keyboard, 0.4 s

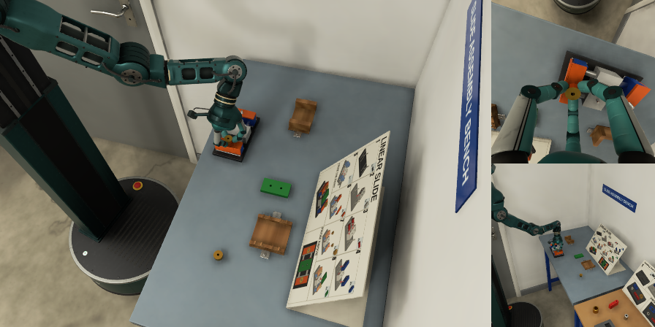R -121 1058 770, 0 100 0, 52 0 86, 19, tips 0 -18 152, 15 9 152, -15 9 152. Base. Camera 1128, -5 84 54, 100 6 0

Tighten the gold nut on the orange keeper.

> e4 x2
